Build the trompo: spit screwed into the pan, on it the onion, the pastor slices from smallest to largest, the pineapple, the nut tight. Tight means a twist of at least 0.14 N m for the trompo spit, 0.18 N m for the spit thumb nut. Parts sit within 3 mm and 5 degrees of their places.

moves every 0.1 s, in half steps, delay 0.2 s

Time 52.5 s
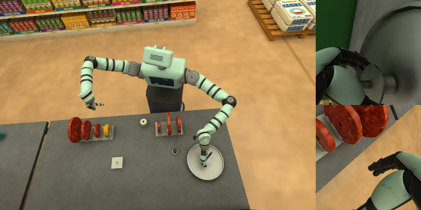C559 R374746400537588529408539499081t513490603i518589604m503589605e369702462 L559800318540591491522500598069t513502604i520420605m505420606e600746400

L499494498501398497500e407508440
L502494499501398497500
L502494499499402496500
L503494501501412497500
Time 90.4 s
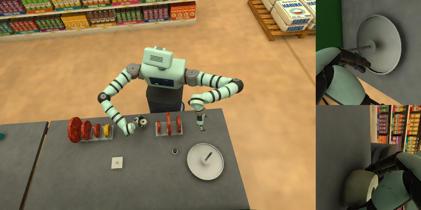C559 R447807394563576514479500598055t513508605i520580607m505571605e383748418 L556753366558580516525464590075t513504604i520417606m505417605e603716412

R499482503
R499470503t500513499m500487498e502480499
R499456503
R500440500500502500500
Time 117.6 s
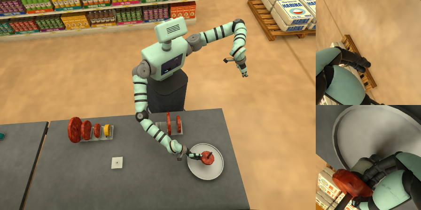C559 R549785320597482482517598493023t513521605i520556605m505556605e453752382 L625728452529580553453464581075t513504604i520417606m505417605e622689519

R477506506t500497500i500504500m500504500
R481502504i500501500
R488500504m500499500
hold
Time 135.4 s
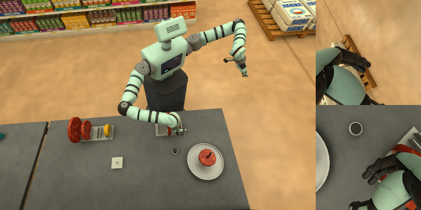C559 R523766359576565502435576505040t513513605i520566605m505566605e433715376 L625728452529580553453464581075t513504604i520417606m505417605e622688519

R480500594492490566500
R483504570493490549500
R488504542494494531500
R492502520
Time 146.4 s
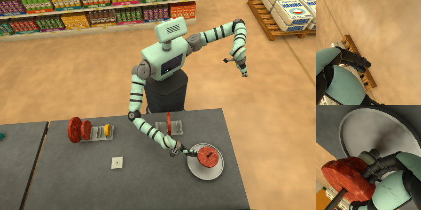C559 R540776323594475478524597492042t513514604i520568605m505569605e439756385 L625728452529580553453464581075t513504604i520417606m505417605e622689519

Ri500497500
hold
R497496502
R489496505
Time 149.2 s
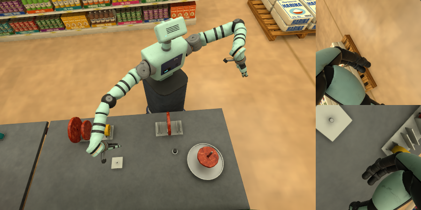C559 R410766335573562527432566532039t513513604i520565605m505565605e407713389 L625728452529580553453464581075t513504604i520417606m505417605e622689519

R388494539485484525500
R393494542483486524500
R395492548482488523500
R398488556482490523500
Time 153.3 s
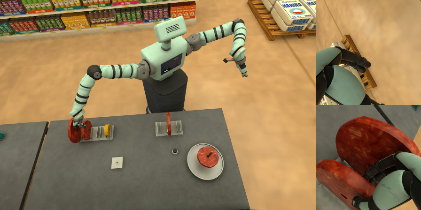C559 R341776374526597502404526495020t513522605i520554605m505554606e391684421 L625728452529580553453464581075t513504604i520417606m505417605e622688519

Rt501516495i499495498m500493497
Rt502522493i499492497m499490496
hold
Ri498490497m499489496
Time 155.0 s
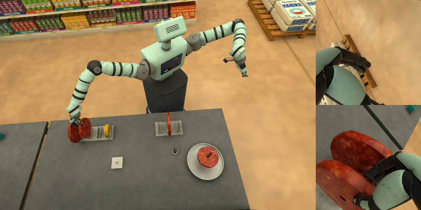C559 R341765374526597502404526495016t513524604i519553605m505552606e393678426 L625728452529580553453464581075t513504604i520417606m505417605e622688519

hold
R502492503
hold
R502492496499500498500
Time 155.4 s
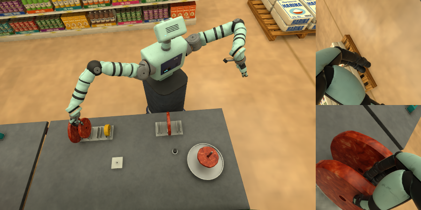C559 R341765374526597502404526495016t513524604i519553605m505552606e393678426 L625728451529580553453464581075t513504604i520417606m505417605e622688519

R507488483499500496500
R517482461500500490500
R528476439501500484500
R540472424501502480500
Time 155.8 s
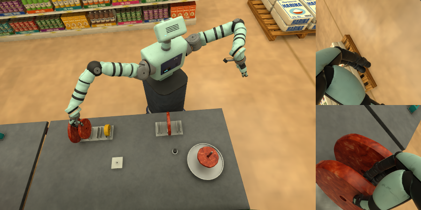C559 R343764371528596502404529495016t513524604i519553605m505552606e392679425 L625728452529580553453464581075t513504604i520417606m505417605e622688519

R552470420500502478500
R561470423500500476500
R569470431499500474500t500519494m500489495
R575472436499502474500
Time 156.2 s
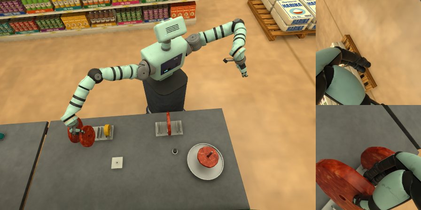C559 R353759354543590503410543496016t513524604i519553605m505552606e392686417 L625728451529580553453464581075t513504604i520417606m505417605e622688519

R579474443501502473500
R583476448500500471500
R586478452500500471500
R590480457501502473500
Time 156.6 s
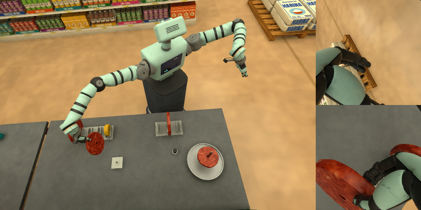C559 R370754339560580503420560497016t513524604i519553605m506552606e394695408 L625728451529580553453464581075t513504604i520417606m505417605e622688519

R592480461501502473500
R594480464500500471500
R597482467500500471500
R597484472499500474500
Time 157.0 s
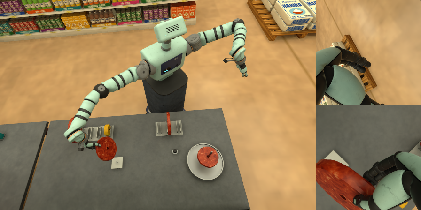C559 R391750328575566502434575499016t513524605i519552605m506552606e397702400 L625728451529580553453464581075t513504604i520417606m505417605e622688519

R598484473499502474500
R598484476501502473500
R600486479501500473500e522508480
R601486481499500474500
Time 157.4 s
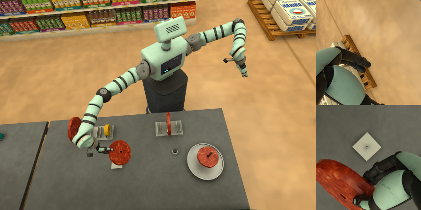C559 R413747321587550502450587499016t512524605i519552605m506552606e401705395 L625728451529580553453464581075t513504604i520417606m505417605e622688519

R601486484499502474500
R599488485499502474500
R600488487499502474500
R602488490499502474500t502519493
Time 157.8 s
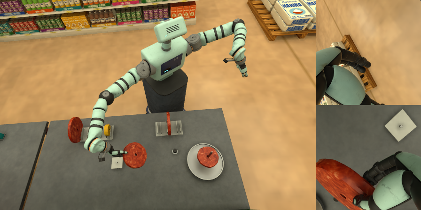C559 R436745316594533502467594499016t512524605i519552605m506552606e405707391 L625728451529580553453464581075t513504604i520417606m505417605e622688519

R604490492500502476500
R605490493500502476500
R603490494500502476500
R604492496500502476500
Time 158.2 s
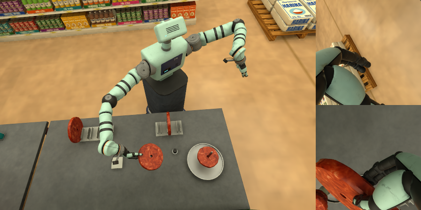C559 R459743312599515501485599500016t513524604i519552605m506552606e409711388 L625728451529580553453464581075t513504604i520417606m505417605e622688519

R605492498498502477500
R605494500498504477500
R604494503498504477500
R605494505500504478500
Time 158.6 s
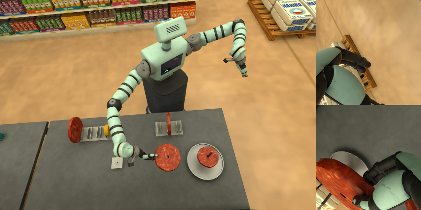C559 R482741310600499500501600500016t513524604i519552605m506552605e415717383 L625728451529580553453464581075t513504604i520417606m505417605e622688519

R605494505500504478500
R606494509498504480500
R606496512499504481500
R603496516500506483500
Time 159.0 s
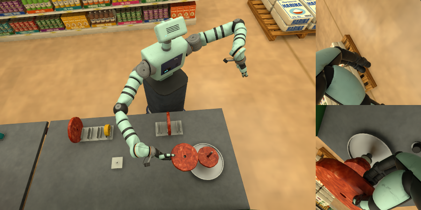C559 R506740310599483498517599500016t513524604i519552605m506552605e424724380 L625728451529580553453464581075t513504604i520417606m505417605e622688519

R604498520499506484500
R599502527498508490500i500492497m498488494
R593504533498510494500
R574502534501508497500
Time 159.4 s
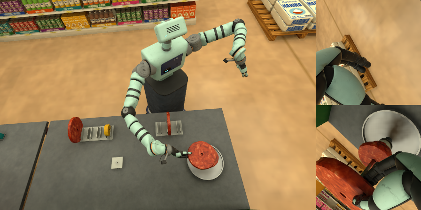C559 R529740313596473495527596499016t513524604i519552605m506552605e435730377 L625728451529580553453464581075t513504604i520417606m505417605e622688519

R547502529500506500500
R524502520498504501500
R508498512
hold
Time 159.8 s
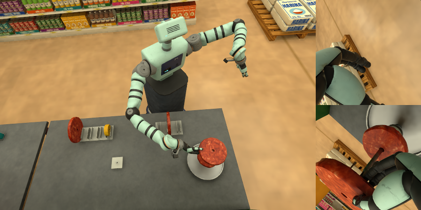C559 R544742319596472490527596497016t513523604i520552605m505552605e441732376 L625728452529580553453464581075t513504604i520417606m505417605e622688519

Rt502520493m500489495
hold
hold
hold
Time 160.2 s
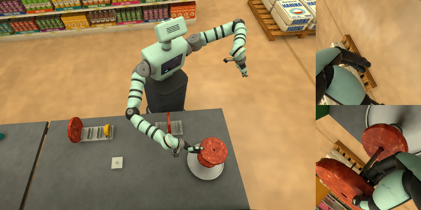C559 R544742319596473490527596497016t513523604i520552605m506552605e441731376 L625728452529580553453464581075t513504604i520417606m505417605e622688519

R497494502
hold
R498494504
hold
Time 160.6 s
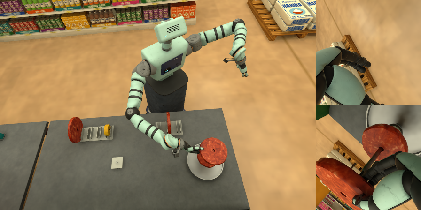C559 R544742319596473490527596497016t513523604i520552605m506553605e441731376 L625728452529580553453464581075t513504604i520417606m505417605e622688519

R499494503501500497500
hold
R499500506498500497500
R500506507
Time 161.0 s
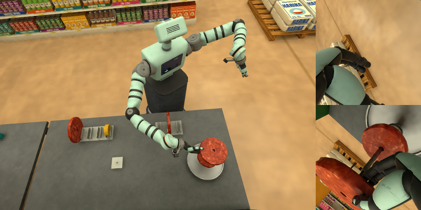C559 R544742319596472490527596497016t513523604i520552605m506553605e441731376 L625728452529580553453464581075t513504604i519417606m505417605e622688519

R500514507497500495500
R500524507497500495500
R500530507
R501530504
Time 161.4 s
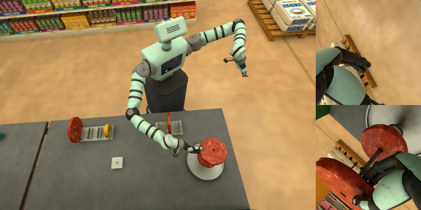C559 R544745320595470490529596495016t513523604i520552605m506553605e441734376 L625728452529580553453464581075t513504604i520417606m505417605e622688519

R499536503
R499544503499502498500
R499552503
R498556504
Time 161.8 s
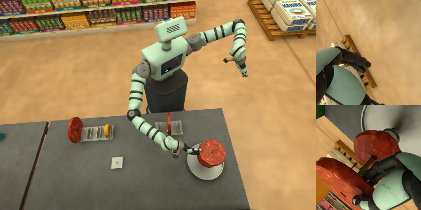C559 R544754320595470490529595495016t513524604i520552605m506553605e442739378 L625728452529580553453464581075t513504604i520417606m505417605e622688519

R498548504
R499536503
R499520503
R499510503t501516495i499494498m499492496
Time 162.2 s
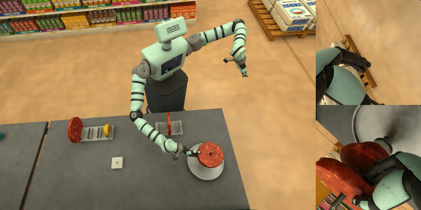C559 R544766320595470490530595495016t513523604i520552605m506552605e444746380 L625728452529580553453464581075t513504604i520417606m505417605e622688519

R501504502500500500500t500506499i500498500m500498499
R501500502t499500500i500501500m500502500
R498494501t499500500i500502500m500503500
R497490502t499500499i500503500m500504500
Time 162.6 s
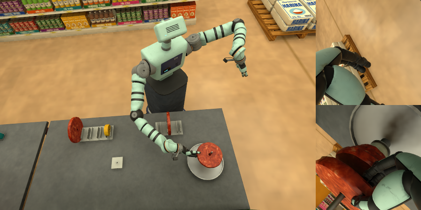C559 R544768321595471490529596494018t514521605i521552605m506551605e445748380 L625728452529580553453464581075t513504604i520417606m505417605e622688519

R492490503t499500499i500503500m500505500
R488494504t499497499i500505500m500508500
R483500504t499493500i500509500m500511500
R482504505t499495500i499509500m500511499
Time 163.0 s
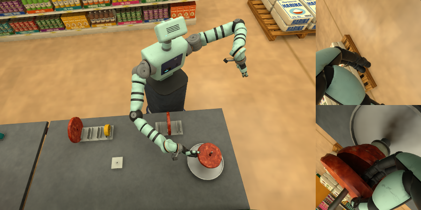C559 R543767320595471490529596495025t514520604i521557605m506556605e444747380 L625728452529580553453464581075t513504604i520417606m505417605e622688519

R482508505i499507499m499509499
R483510504i499501500m499506500
R482510503
R481510504i500496500m500498500
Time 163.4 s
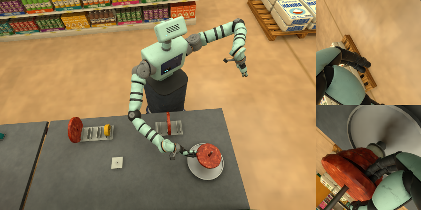C559 R539769321595470490529595495042t513514604i520568605m505569605e441748381 L625728452529580553453464581075t513504604i520417606m505417605e622688519

R481506504i500495500m500496500
R483502504i500494500m500495500
R491500504
Ri500498500
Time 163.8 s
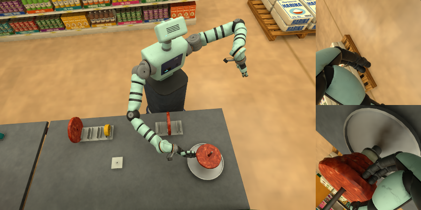C559 R536771321595470490530595494040t513514604i520566605m505567605e438750382 L625728452529580553453464581075t513504604i520417606m505417605e622688519

R499498503i500501500
Ri500501500
hold
R491496504
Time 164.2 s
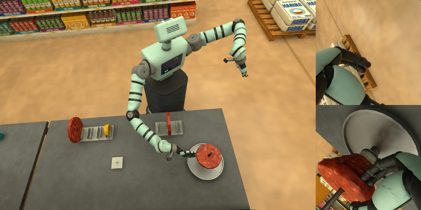C559 R535772321595470490530595494037t513514604i520564605m505564605e437750383 L625728452529580553453464581075t513504604i520417606m505417605e622688519

R476494507
R457484515500498510500
R438474526503496525500t500499500i500502500m500501500
R431458548502490545500
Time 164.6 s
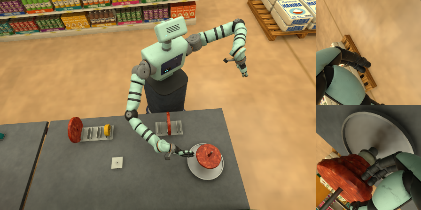C559 R531771322595471490528596495037t513514604i520564605m505564605e435750383 L625728452529580553453464581075t513504604i520417606m505417605e622688519

R431446569504488563500i500501500
R434446584505488574500
R440448593504488580500
R449452599503488581500
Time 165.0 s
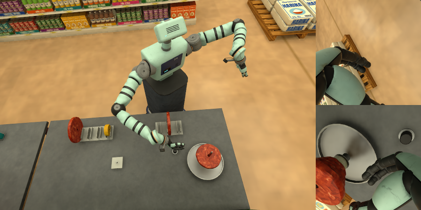C559 R517764334600508496492600498039t513513604i520565605m505565605e419728382 L625728452529580553453464581075t513504604i520417606m505417605e622688519

R457456603503488581500
R461464605501490579500
R467472608500492578500
R473484609499496576500
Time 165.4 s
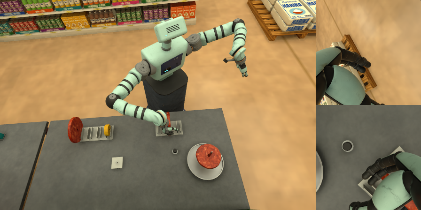C559 R505756357578563503437578497040t513513604i520565605m505565605e417705383 L625728452529580553453464581075t513504604i520417606m505417605e622688519

R479496600497498570500
R485502573495500552500
R492506545496502532500
R494504523499502516500
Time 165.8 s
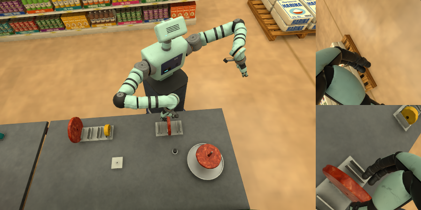C559 R499755378536593503407536494040t513513604i520565605m505565605e431697379 L625728452529580553453464581075t513504604i520417606m505417605e622688519

hold
R497498502501500502500
hold
hold
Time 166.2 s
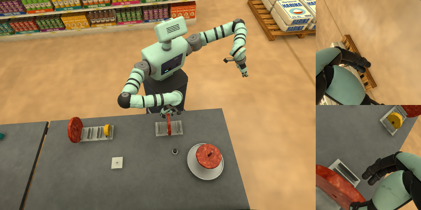C559 R498756382526596501404526495040t513513604i520565605m505565605e438695378 L625728452529580553453464581075t513504604i520417606m505417605e622688519

R499504503
R499512503
R498526501
R498536501
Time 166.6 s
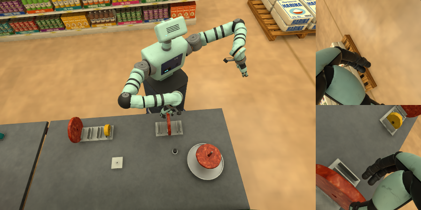C559 R498757382526597501404526495040t513513604i520565605m505565605e439696378 L625728452529580553453464581075t513504604i520417606m505417605e622688519

R498540501
R498540501
R498534501
R498526501
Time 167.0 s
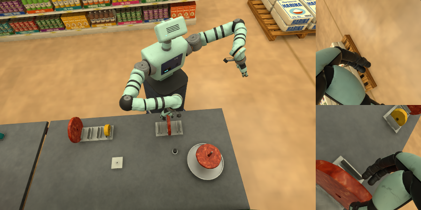C559 R498766382526597502403526495039t513513604i520565605m505565605e440700376 L625728452529580553453464581075t513504604i520417606m505417605e622688519

R498516501
R498508501
R498502501
hold
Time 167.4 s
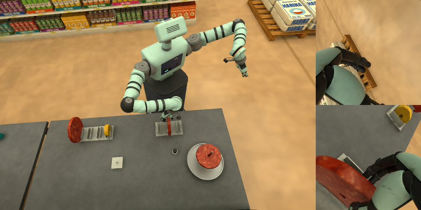C559 R498772382526597501404526495039t513513604i520565605m505565605e440704376 L625728452529580553453464581075t513504604i520417606m505417605e622688519

Rt500503500i500497500m500498500
Rt500505500i500495500m500496500
Ri500495500m500496500
Rt500504500i500495500m500496500
Rt500504500i500495500m500496500
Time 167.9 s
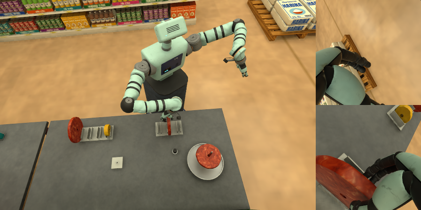C559 R498772382526597501404526495033t513516604i520562605m505562605e440704376 L625728452529580553453464581075t513504604i520417606m505417605e622688519

Rt500504500i500495500m500496500
Rt500504500i500495500m500496500
Rt500504500i500495500m500496500
Rt500504500i500500499m500496500
